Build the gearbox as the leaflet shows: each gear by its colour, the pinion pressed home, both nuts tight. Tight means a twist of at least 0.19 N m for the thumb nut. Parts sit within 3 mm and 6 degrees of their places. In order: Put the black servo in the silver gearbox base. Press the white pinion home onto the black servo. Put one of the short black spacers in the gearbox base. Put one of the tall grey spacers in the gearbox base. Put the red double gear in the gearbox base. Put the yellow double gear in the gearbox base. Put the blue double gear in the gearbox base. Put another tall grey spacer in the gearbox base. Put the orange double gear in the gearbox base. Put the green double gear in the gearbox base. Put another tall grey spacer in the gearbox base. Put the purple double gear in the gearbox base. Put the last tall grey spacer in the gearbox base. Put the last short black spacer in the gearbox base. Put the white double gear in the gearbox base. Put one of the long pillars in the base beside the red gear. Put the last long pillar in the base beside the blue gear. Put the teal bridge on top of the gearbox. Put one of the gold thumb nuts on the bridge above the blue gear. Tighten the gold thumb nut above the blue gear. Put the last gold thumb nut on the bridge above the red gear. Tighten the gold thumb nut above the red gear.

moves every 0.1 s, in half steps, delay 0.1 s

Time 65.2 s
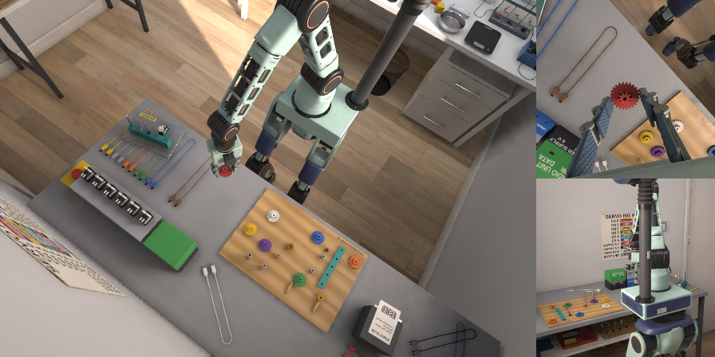C566 R485754370502600499591499541050e528618407

R394490565
R391488564
R392490566501502502500
R392492566
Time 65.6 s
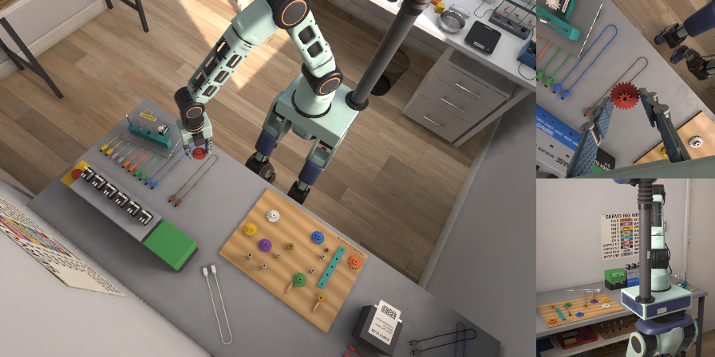C566 R461752384502600500591499541050e518622412

R395494566500502503500
R393494567
R404498562
R412502556501502502500
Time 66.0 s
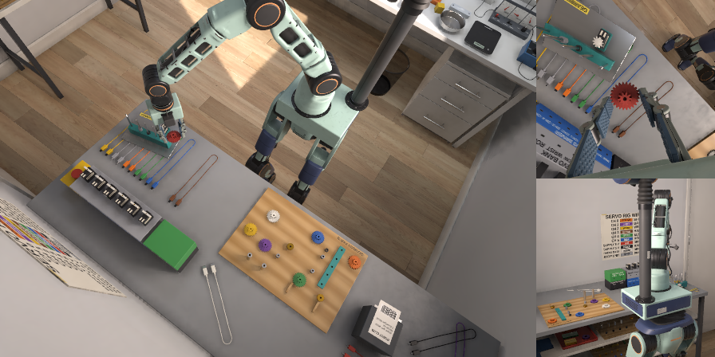C566 R437750399501600500592499539050e506629418

R428506544
R443510534
R465512520
R483512510
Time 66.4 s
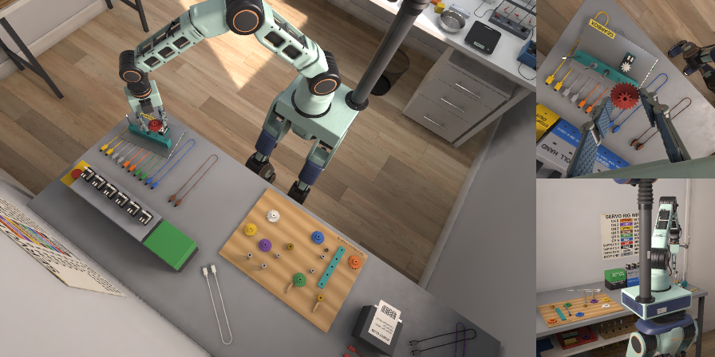C566 R421752409501600500592499539050e496638422

R494508502
hold
R500500500
hold
